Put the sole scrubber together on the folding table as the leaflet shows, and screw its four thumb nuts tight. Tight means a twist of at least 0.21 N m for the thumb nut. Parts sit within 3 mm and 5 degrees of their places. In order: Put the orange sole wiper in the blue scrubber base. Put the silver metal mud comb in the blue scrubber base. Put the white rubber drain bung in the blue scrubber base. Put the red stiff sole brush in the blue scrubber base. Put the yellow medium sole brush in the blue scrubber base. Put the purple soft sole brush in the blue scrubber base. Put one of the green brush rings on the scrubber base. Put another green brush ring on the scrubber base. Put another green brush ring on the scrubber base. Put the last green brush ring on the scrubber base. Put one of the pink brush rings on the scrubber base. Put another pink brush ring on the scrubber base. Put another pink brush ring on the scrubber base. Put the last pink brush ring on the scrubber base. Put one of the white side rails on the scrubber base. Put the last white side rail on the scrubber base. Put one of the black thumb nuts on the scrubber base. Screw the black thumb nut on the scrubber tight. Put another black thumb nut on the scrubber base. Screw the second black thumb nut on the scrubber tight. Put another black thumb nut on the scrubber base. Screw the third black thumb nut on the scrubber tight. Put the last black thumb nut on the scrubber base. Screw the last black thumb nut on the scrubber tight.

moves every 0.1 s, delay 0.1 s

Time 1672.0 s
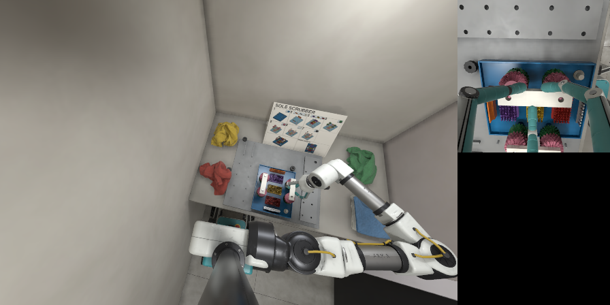C566 R589746304494600504432499427031t500480699i517510699m476512701e644654232

R500501499
R500502499
R500504499
R499505499
R499505499
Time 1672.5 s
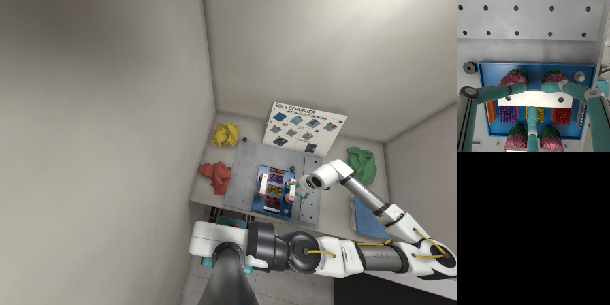C566 R590748304494600504432499427031t500480699i517510699m476512701e644654232

R499504500
hold
hold
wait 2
R499502499
R499504499
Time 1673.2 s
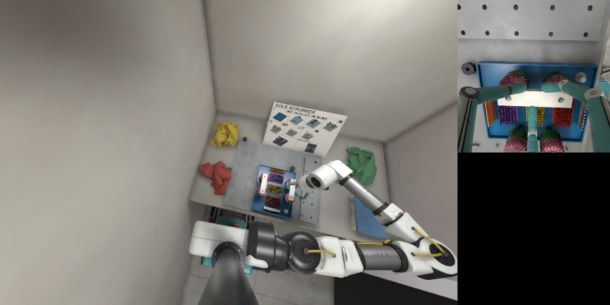C566 R590749304494600504432499427031t500481699i517510699m476512701e645654233

R499506499
R499506499
R499505499
R499503499
hold
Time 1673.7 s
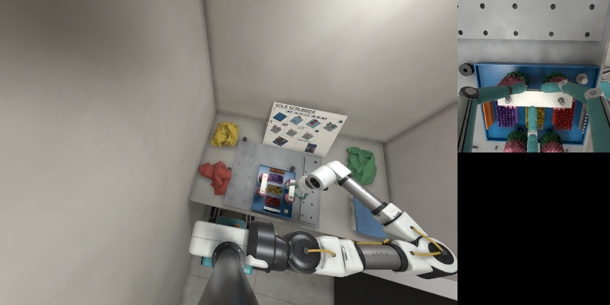C566 R590752304494600504432499427031t500481699i516510699m475512701e645654233

hold
hold
R498500499
R498501499
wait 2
Rt500494500i506503500m493504500
hold
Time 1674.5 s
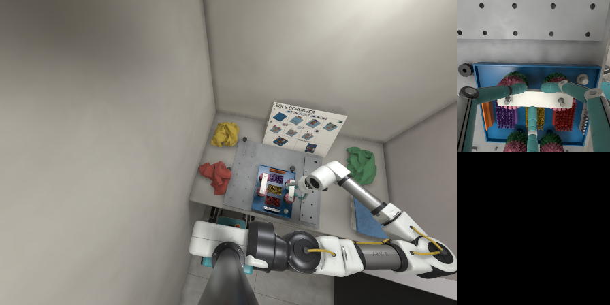C566 R590752304494600505432500427031t500481699i516510699m475512701e645654233

Rt500494499m492504500
Rt500493500i506504500m493504500
Rt500492500i506505500m497502500
Rt500489501i506506500m500501500
Rt500488502i507506501m502499501
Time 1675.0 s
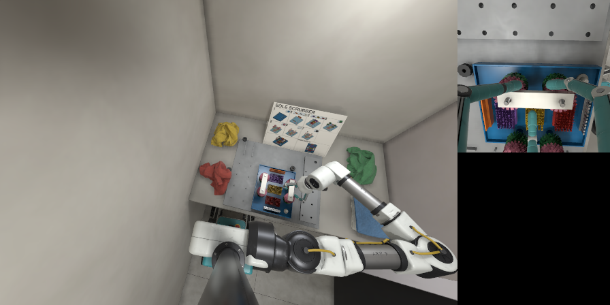C566 R590752304494600504432499427052t500471698i526515699m466517701e645654233

Rt500488502i508507501
Rt500488501i508508501m501499500
Ri507508500
Rt500497500i504505500
Rt500505500i500500499
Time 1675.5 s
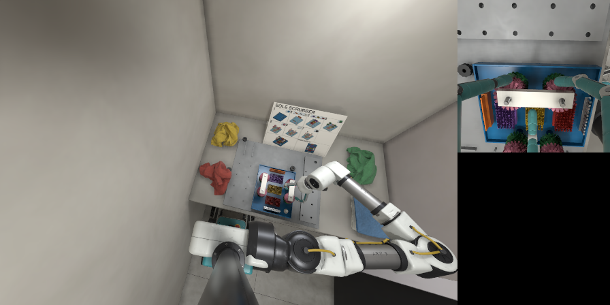C566 R590752304494600504432499427071t500454700i537524700m468516701e644654234

Rt500508499i494494499
Ri492491499
R499496500
R499490500t500501500i498498500
R499481500i501502501m500501500
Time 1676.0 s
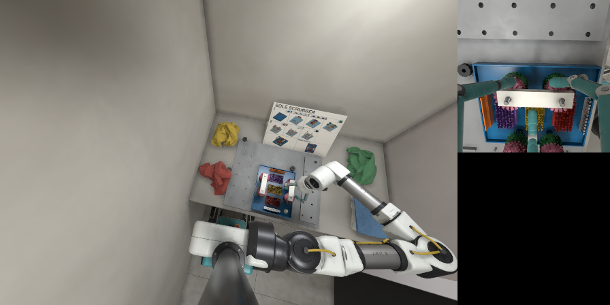C566 R590752304494600504432499427059t500462699i530516698m468516701e644654233

R499474501i503503501m499502499
R501472508499497499500
R504476519499494498500m499502499
R507484530498490498500
R509492537498488498500
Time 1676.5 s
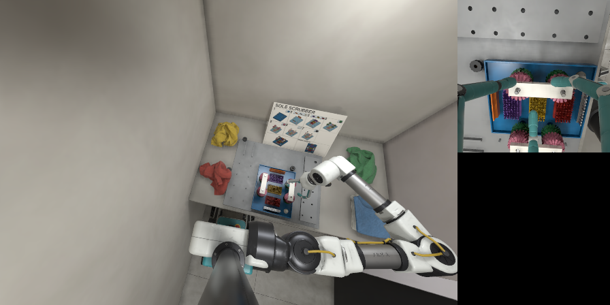C566 R591742309495600503436500423062t500463699i532519699m467519700e645653236

R510498540498487497500
R510501540499486497500
R510503540499486497500e496499535
R510505540499486497500
R510510539499486498500
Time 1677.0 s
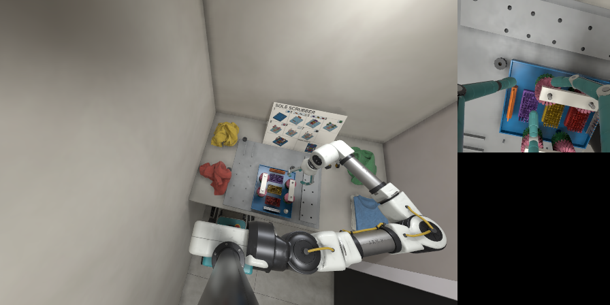C566 R596744325498600500452499412062t500463699i532519699m467519700e643655252

R509517536500486498500
R508522530500487499500
R507524524501488499500
R506523518501490499500
R505520514501492499500
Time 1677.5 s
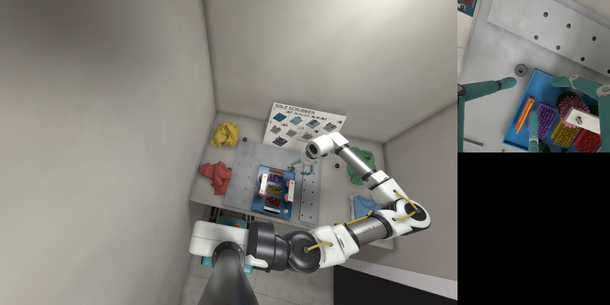C566 R600752337500600499467499406062t500463699i532519699m467519700e641657261

R503516511501494499500e497503510
R502511509501495500500
R500507506
R500503503500498500500
hold
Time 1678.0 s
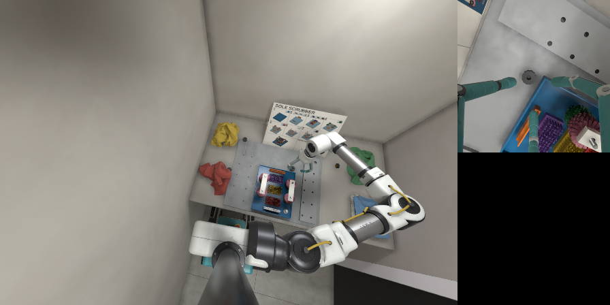C566 R602758341500600499475499403062t500463699i532519699m467519700e640658266

hold
hold
R499502500500501500500t500502500i498499500m503498499
R499506501500502500500t500504500i496497500m505497499
R499511502500503500500
R499514503500504500500t500504500i496497500m504498500
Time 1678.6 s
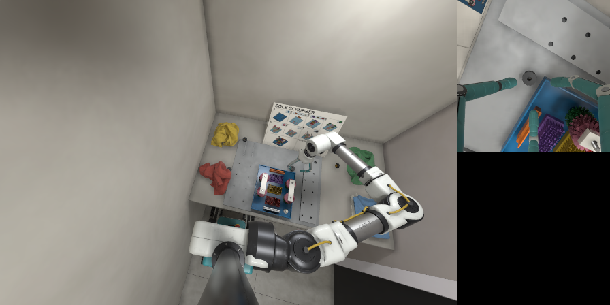C566 R602759341500600499474499404056t500465699i530517700m470517699e640659267

R500517504500505500500t500504500i496498500m504498500
R500519504501506500500t500500501i499500500m501500500
R500520503501506499500t500506499i492496498m507496499
R499518502t500502500i499500500m501500500
R498515502500503500500t500506499i493496499m506496499
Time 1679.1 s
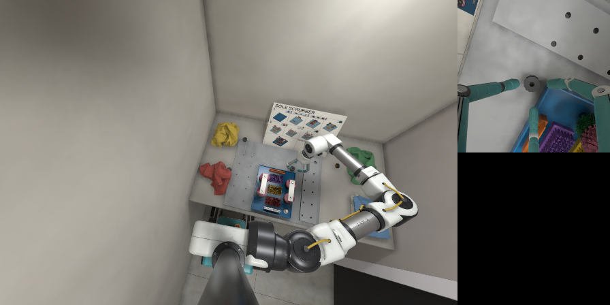C566 R602767343500600499467499406043t500471699i524514699m476514699e638662269

R499513501500502500500t500499501i503502501m497502501
R500510501m498501501
R499507500i504502501
R499504500
hold
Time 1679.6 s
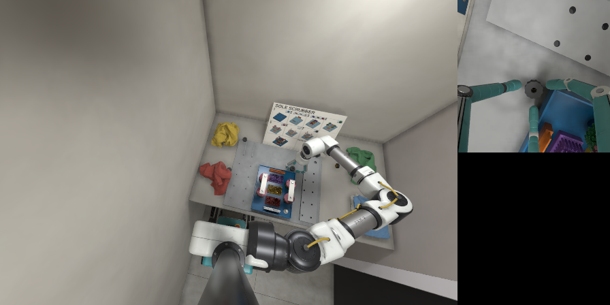C566 R602772344500600499465499406045t500471700i525515700m475514700e638664271

hold
hold
hold
R500501499
R500503499
R500506499
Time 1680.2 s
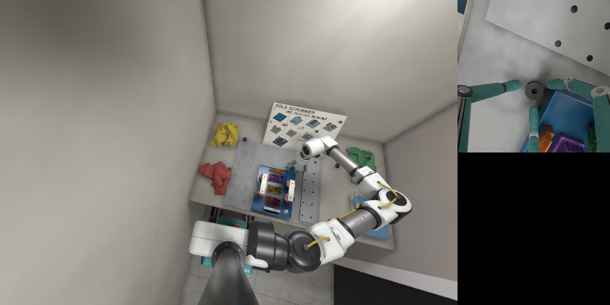C566 R602773344500600499465499406045t500471700i526515700m475514700e638664271

R500507499
R500506499
hold
R499501499
hold
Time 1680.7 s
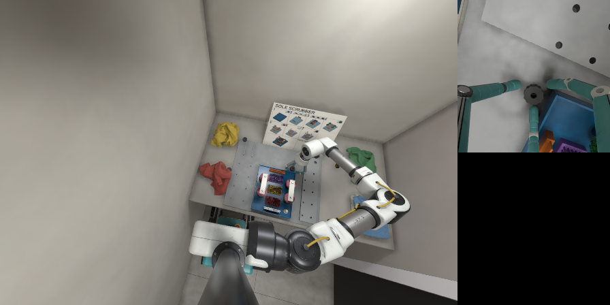C566 R603775344500600499465499406045t500471700i526515700m475514700e637665271

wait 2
Rt500503500i497498500m503499500
Rt500509500i492496500m508496500
Rt500513500i489494500m511494500
Rt500512500i489494500m510494500
Rt500505498i494496498m506496498
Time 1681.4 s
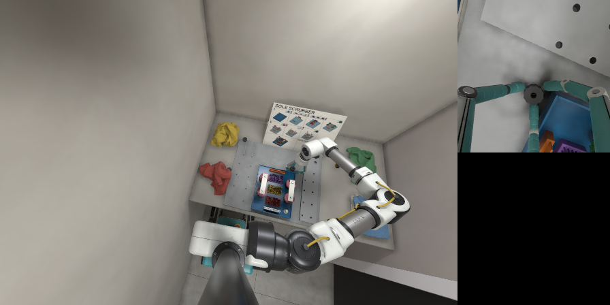C566 R603775344500600499465499406028t500481700i518511700m482511700e637665271

Rt500511495i485491493m515491493
Rt500519492i476485489m525485489
Rt500520493i475485489m525485489
hold
Rt500513496i484489494m516489494
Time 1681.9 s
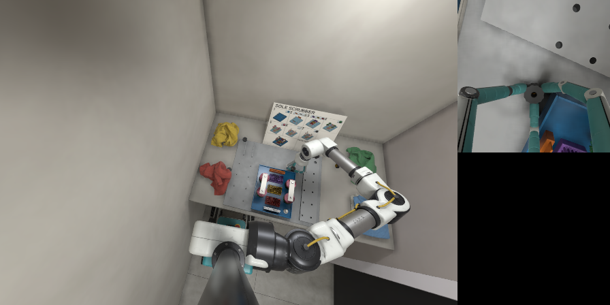C566 R603775344500600499465499406024t500482699i516510699m484510699e637665271

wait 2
R499492500
R500485500
R500475501500498500500
R500469500500494500500
R499470499500488500500
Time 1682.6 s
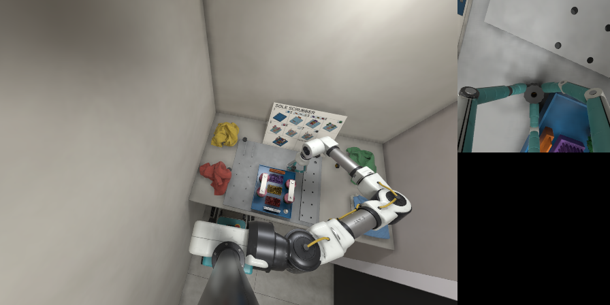C566 R603771344500600499466499406025t500481699i516510699m484510699e638663270

R498475497500482500500e504489494
R497480496500477500500
R497483496500475500500
R497484495500475500500
R497485495499475500500m516488493
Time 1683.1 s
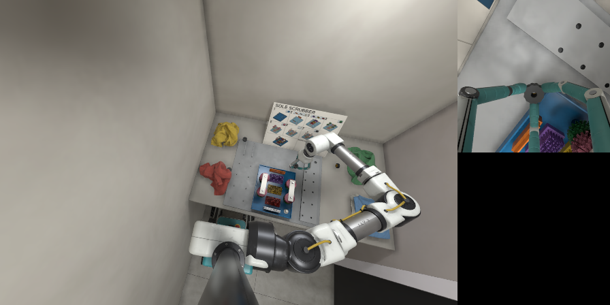C566 R602761343500600500492500400025t500481699i516510699m484510699e639659268

R496485495499475500500
R495484495500475500500
R495484495500475500500
R496484495500475500500
R496485495500474500500
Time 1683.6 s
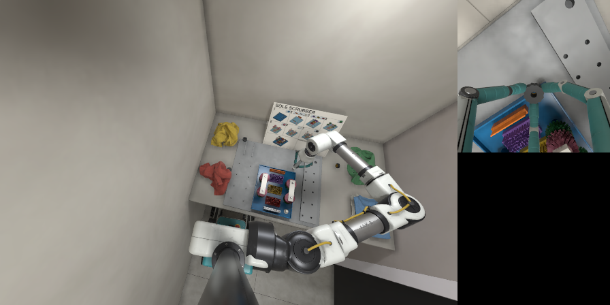C566 R601755342500600499527499404025t500481699i516510699m484510699e640657266

R497485495500474500500
R497484495500474500500
R497484496500475500500
R497484496500475500500e502493495
R497485496500475500500i484488493
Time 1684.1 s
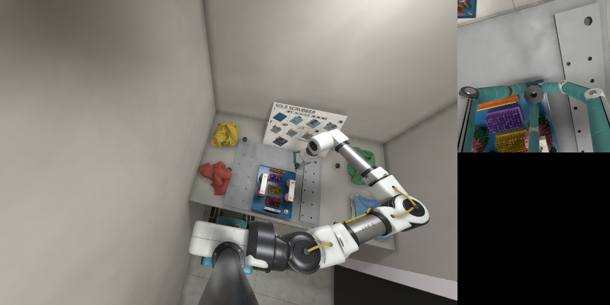C566 R600750341500600500559499419025t500481699i516510699m484510699e641655264

R496486494500475500500
R495488493500475500500
R494490491500475500500
R495492490500475500500
R495493489500474500500
